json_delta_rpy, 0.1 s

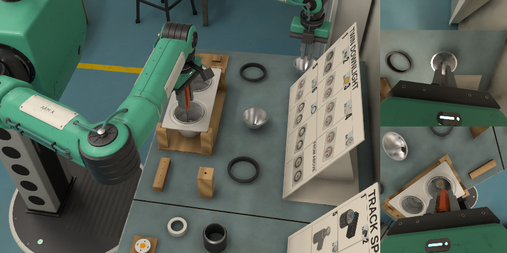R 490 -59 949, 2 0 -100, -39 -92 0, 25. L 806 251 881, 0 0 -100, 98 -17 0, 9. Base. Camera 738 -957 1868, -18 65 -74, 98 19 -6

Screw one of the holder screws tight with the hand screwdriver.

{"right": {"position": {"x": -0.1, "y": 0.2, "z": -1.2}, "grip": 0.00}}
